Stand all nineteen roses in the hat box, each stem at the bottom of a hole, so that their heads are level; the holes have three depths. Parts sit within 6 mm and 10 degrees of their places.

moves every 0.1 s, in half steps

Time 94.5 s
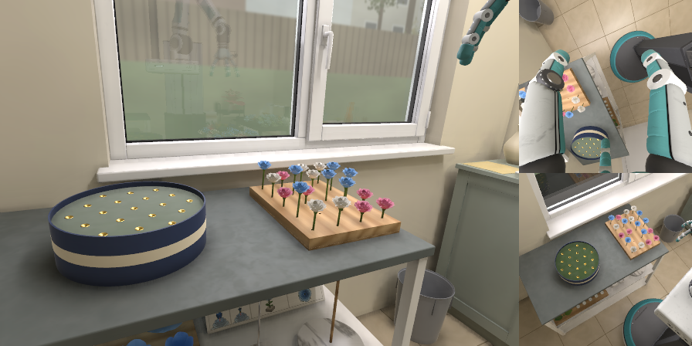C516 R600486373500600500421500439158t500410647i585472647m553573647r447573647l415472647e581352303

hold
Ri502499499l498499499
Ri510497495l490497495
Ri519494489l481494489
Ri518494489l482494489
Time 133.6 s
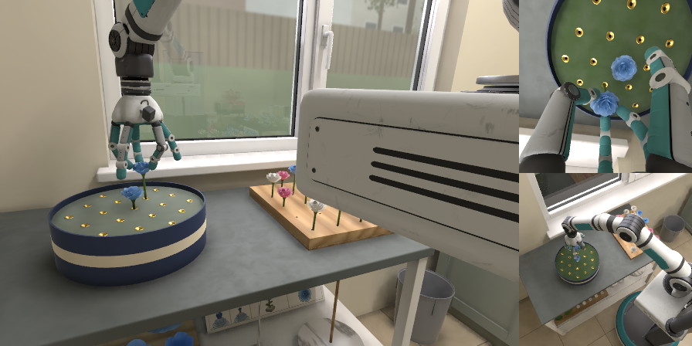C516 R435545415501600499407501536037t500473646i590471645m515522647r484522646l410471645e505430362

R503472499
R503464499
R503454499502490501500
R499450497500480500500
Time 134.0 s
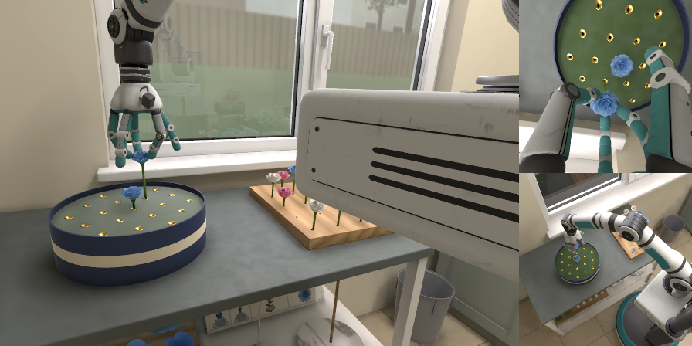C516 R435538415500600500406500534037t500473646i590471645m515522647r484522646l410471645e506426360

R488460490500478500500
R475476484500476500500
R466490479500476500500
R463500477500478500500
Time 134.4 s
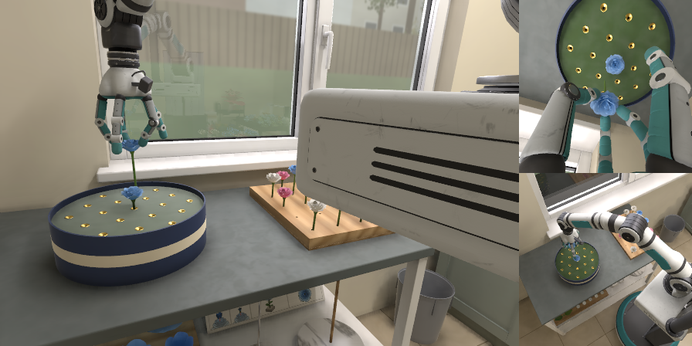C516 R429532411500600500401500516037t500473646i590471645m515522647r484522646l410471645e505426358

R466504479500480500500
R473504483499482502500
R484506488499488502500
R493504493500492500500
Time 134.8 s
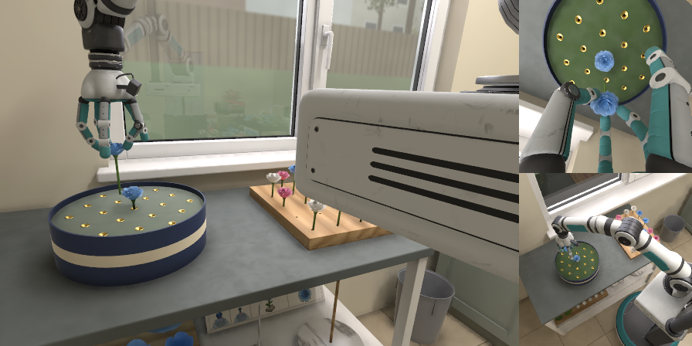C516 R423534408500600500400500503037t500473646i590471645m515522647r484522646l410471645e501429357

R498502496
hold
hold
R503498499
hold
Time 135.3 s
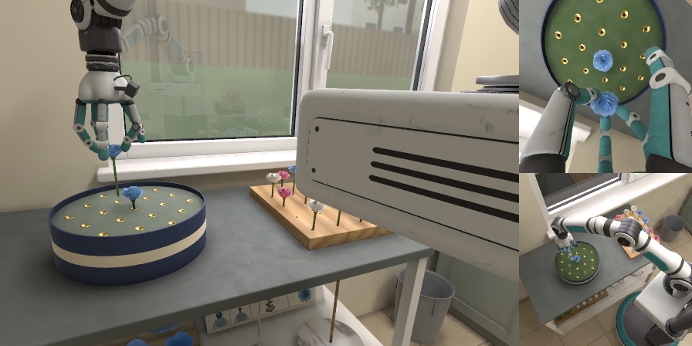C516 R422534407501600500400501501037t500473646i590471645m515522647r484522646l410471645e501430357

R502502501501498503500
R502508501
R503510502501500503500t500506498r504496498l501500501
R503508499
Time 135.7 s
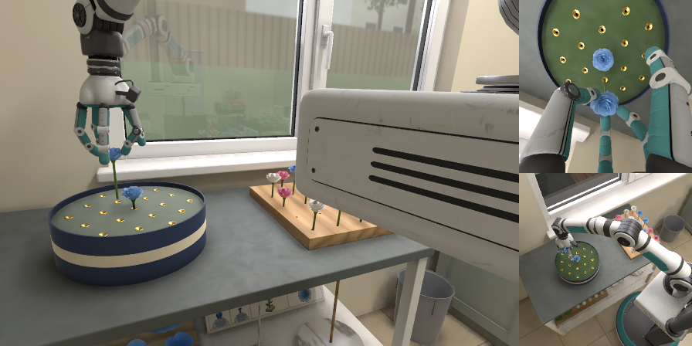C516 R422536408499600500400499501037t500473646i590471645m515522647r484522646l410471645e501430357

R503508499
R503510499
R504508500
R504508500
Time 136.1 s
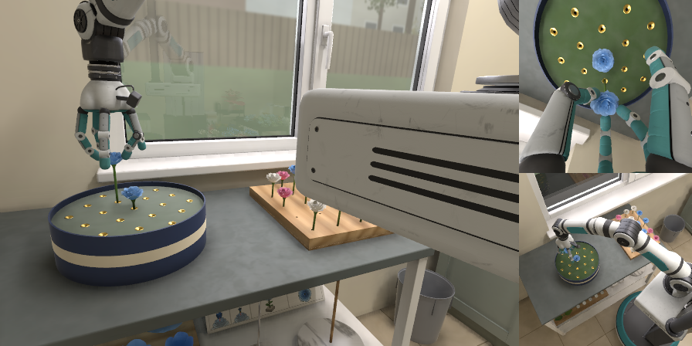C516 R422539408499600500400499501037t500473647i590471645m516521647r485522646l411471646e500431358

R503508499
R503510499
R503510499
R504510500
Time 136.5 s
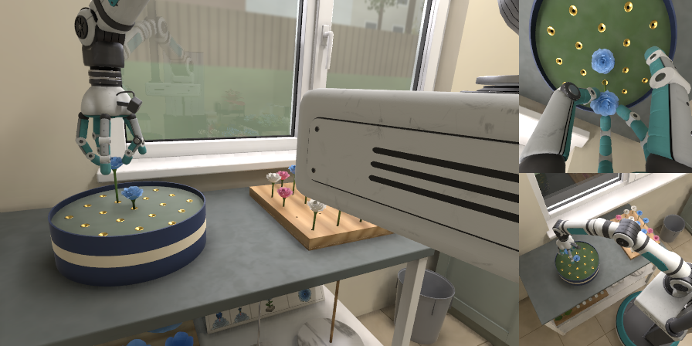C516 R422542408499600500400499501037t500473647i590471645m516521647r485522646l411471646e500433358

R504508500
R503508499
R503508499
R503508499
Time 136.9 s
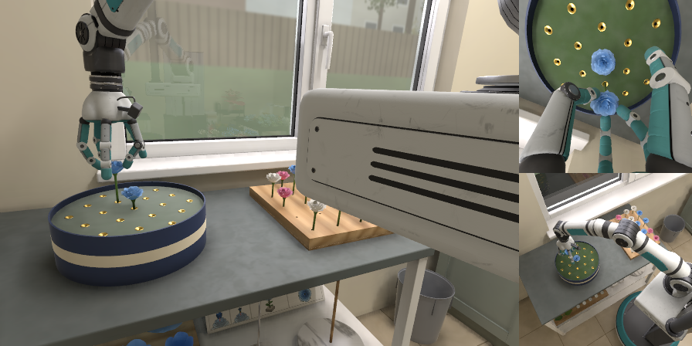C516 R422544408499600500400499501037t500473647i590471645m516521647r485522646l411471646e499434358

R503508499
R503506499
R503502499
R503502499
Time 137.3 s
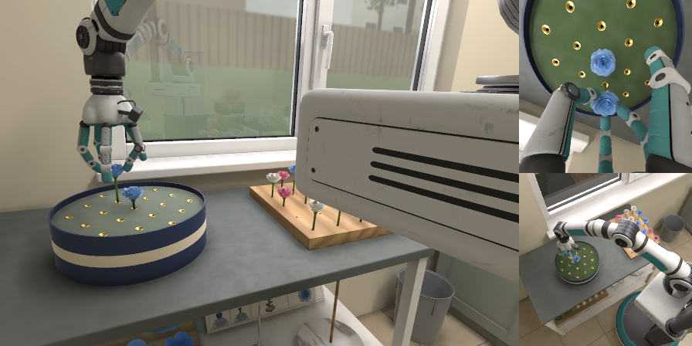C516 R422545408499600500400499501037t500473647i590471645m516521647r485522646l411471646e499435359

R503502499
R503502499
R503502499
R503504499
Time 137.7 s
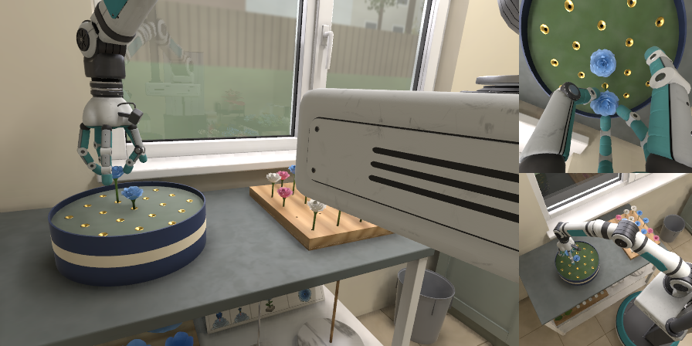C516 R422547408499600500400499501037t500473647i590471645m516521647r485522646l411471646e499435359

R503504499
R503506499
R503508499
R506508499t501507497m496494497r503495498l500500499
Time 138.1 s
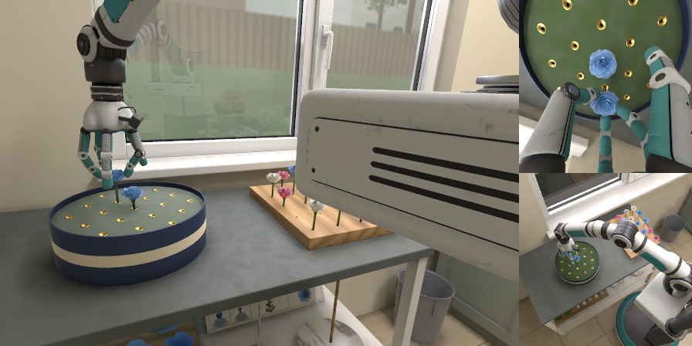C516 R422549408499600500400499501037t500473647i590471645m516521647r485522646l411471646e498436359

R506508499
R503506499
R503504499
R503502499
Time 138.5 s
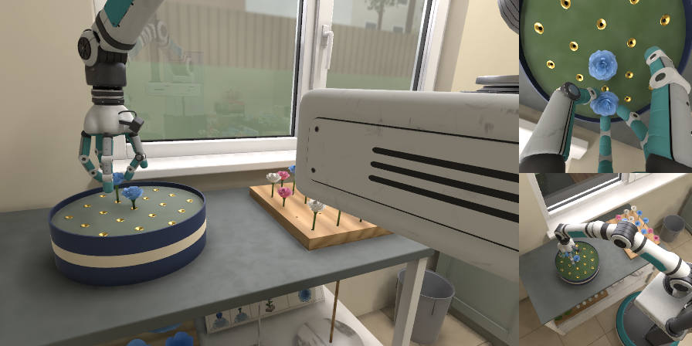C516 R422550408499600500400499501037t500473647i590471645m516521647r484521646l411471645e498437359

R503502499
R503502499
R503504499
R503498499
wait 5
R503490499
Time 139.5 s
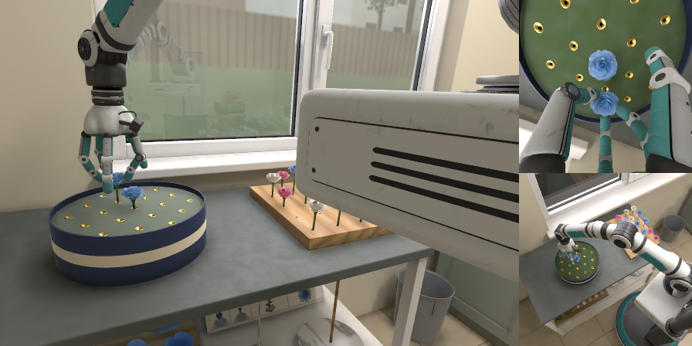C516 R422550408499600500400499501037t500473646i590471645m515521646r484521646l411471645e498437359

R503480499
R503466499
R503456499
R504446500500504500500
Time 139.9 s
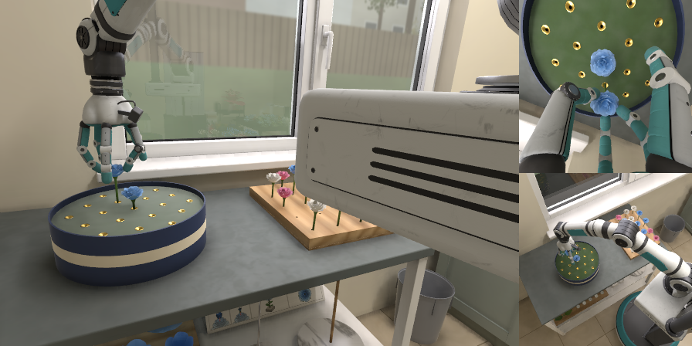C516 R422544408499600500400499501037t500473646i590471645m515521646r484521646l411471645e499434358

R504444498500506500500
R501446491500506500500
R499456478498506499500
R497474463498506499500
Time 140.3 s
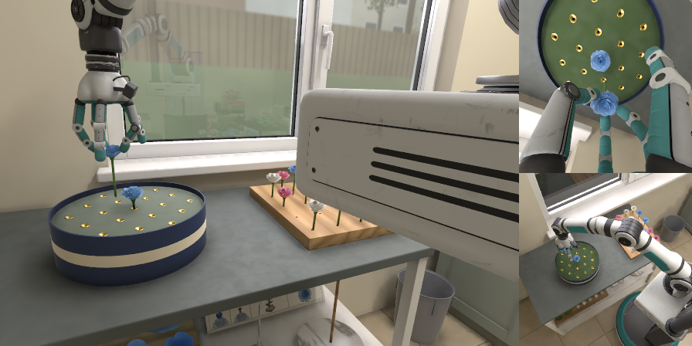C516 R422533405499600500400499506037t500473646i590471645m515521646r484521646l411471645e501428356

R499492452501506498500
R500502451501506498500
R500502455498506499500
R502506471
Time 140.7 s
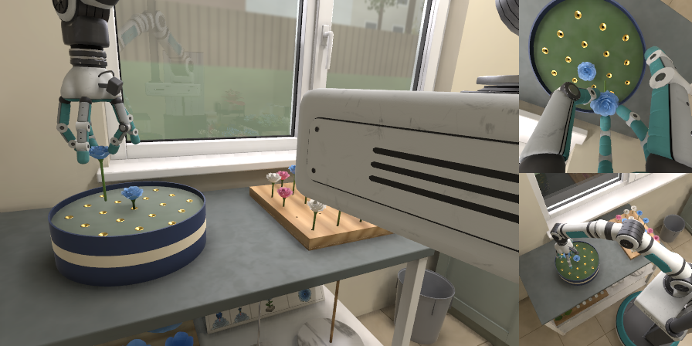C516 R421533395500600500401500510037t500473646i590471645m515521646r484521646l411471645e501425351

R503508483500502500500
R503504492500502500500
hold
hold
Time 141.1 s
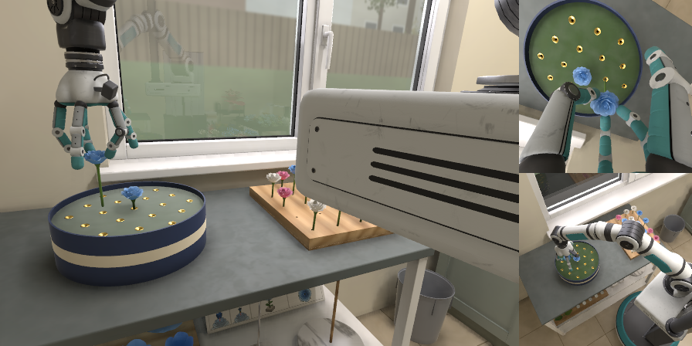C516 R421535393500600500401501511037t500473646i590471645m515521646r484521646l411471645e501424350

hold
R503500499
R504504498
R504508498
R504510498
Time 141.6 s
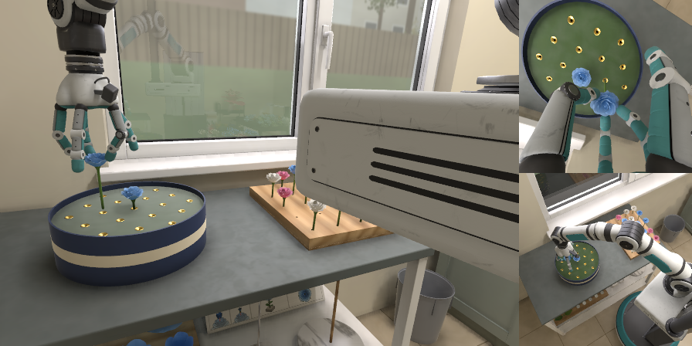C516 R421536393501600500401501511037t500473646i590471645m515521646r484521646l411471645e501425350

R503510499
R503510499
R503508499
R503508499
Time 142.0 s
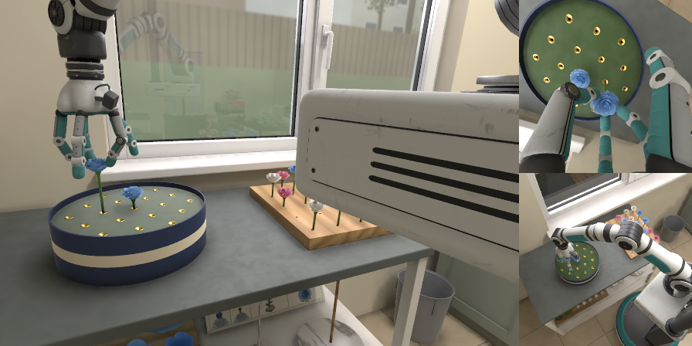C516 R421539393501600500401501511037t500473646i590471645m515521646r484521646l411471645e500426351

R503508499
R503508499
R503508499
R503510499
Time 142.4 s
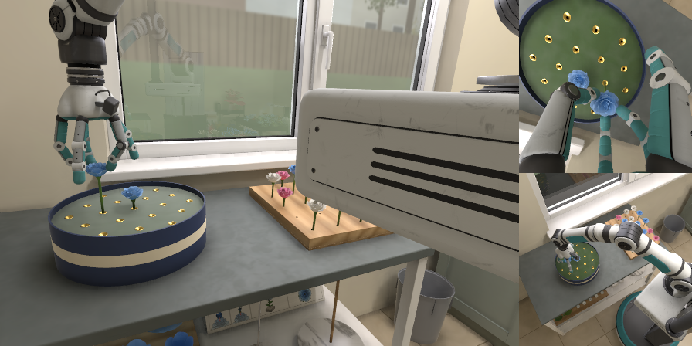C516 R421541393500600500401501511037t500473647i590471645m515521646r484521646l411471645e499427351

R503510499
R503510499
R503508499
R504508500
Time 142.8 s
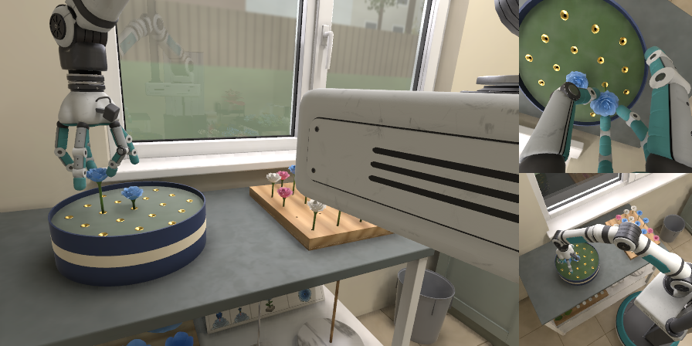C516 R421544393500600500401500511037t500473647i590471645m515521646r484521646l411471645e499428351

R504506500
R503504499
R503502499
R503502499
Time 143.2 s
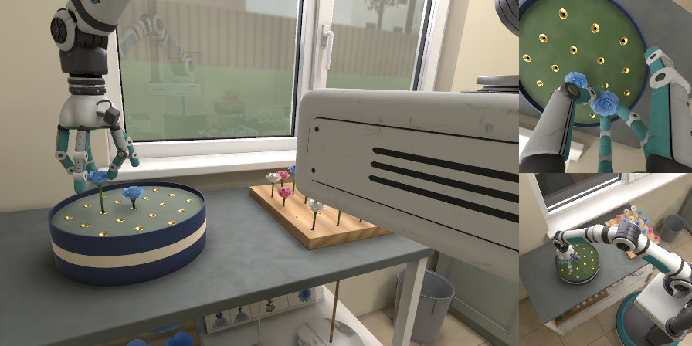C516 R421545393500600500401500511037t500473647i590471645m515521646r484521646l411471645e498429352

R503502499
R503502499
R503504499
R503506499
R503498499
hold
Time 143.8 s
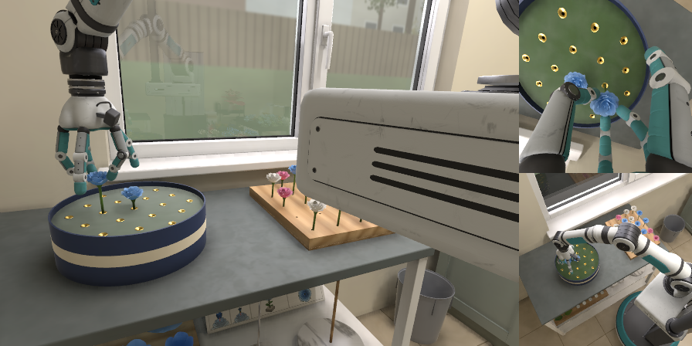C516 R421545393500600500401500511037t500473646i590471645m515521646r484521646l411471645e498430352

hold
hold
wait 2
R503490499
R503482499
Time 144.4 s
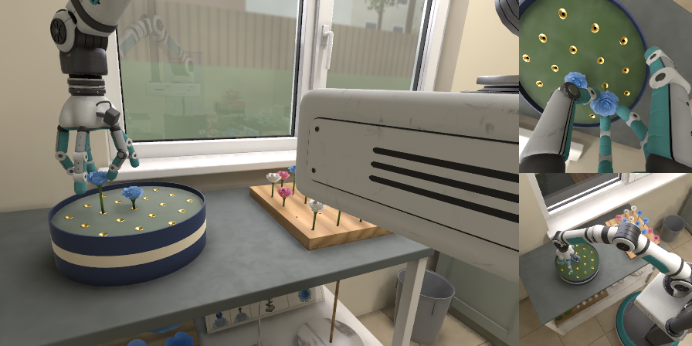C516 R421545393501600500401501511037t500473647i590471645m515521646r484521646l411471645e498429352

R503472499
R504464498m496495498r503494497
R504456498
R507454497
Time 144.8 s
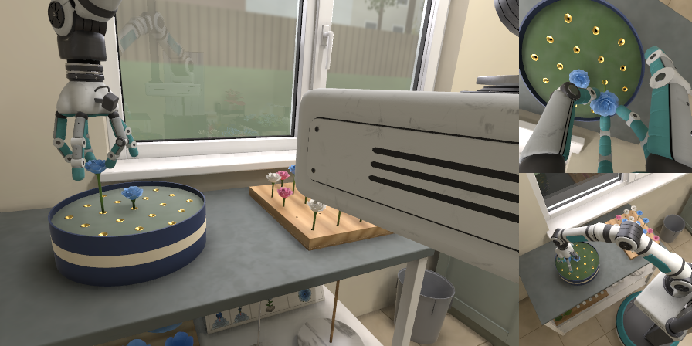C516 R421538392500600500401500511037t500473647i590471645m515522647r484521646l411471645e500426350

R518460490t501506498m497495498r502496498
R531474481t500505498i502499499m498496498l497499499
R538488474i504499498r502497498l495499498
R541498472i505498498m498496499l495498498
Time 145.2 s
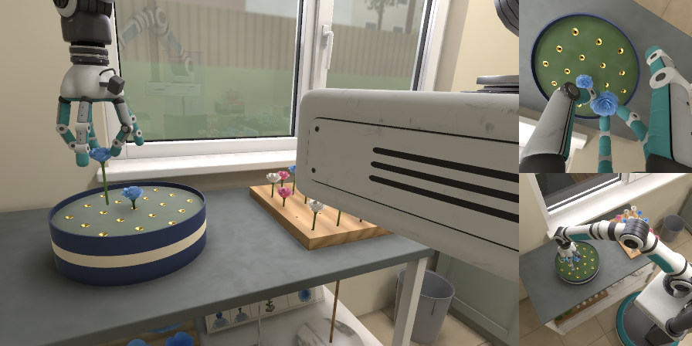C516 R426532389500600500401500511037t500473647i591470644m515522647r484521646l408470644e505418348

R539502475i504499498l496499498
R533502481
R525504487i502499499l498499499
R514506492
